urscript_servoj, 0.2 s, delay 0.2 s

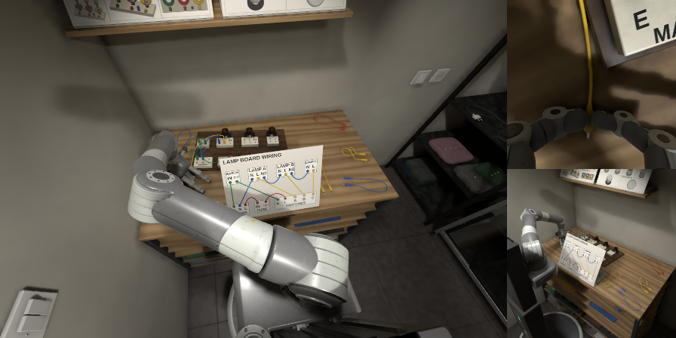R joints -64 77 -50 69 41 70 107, 599 406 5, 0 0 -100, -48 -88 0, 3, tips 0 -16 157, 30 127 154, 0 10 159, -30 125 157. Torso joints 838. Base. Head -9 55. Camera 11 145 876, 56 -9 -82, -16 -99 0
servoj([-1.1107, 1.3513, -0.8804, 1.2087, 0.7152, 1.2285, 1.8596])
rq_move(250)
set_thumb([0.000, -0.016, 0.157])
set_index([0.030, 0.127, 0.154])
set_middle([0.000, 0.010, 0.159])
set_ring([-0.030, 0.125, 0.157])
set_torso([0.838])
set_base([0.000, 0.000, 0.0000])
set_head([-0.1628, 0.9613])

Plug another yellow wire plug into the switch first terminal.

servoj([-1.1172, 1.3225, -0.8887, 1.2227, 0.6945, 1.2467, 1.8550])
rq_move(255)
set_thumb([0.000, -0.009, 0.153])
set_index([0.030, 0.126, 0.155])
set_middle([0.000, -0.004, 0.151])
set_ring([-0.030, 0.126, 0.155])
set_base([0.000, 0.000, -0.0004])
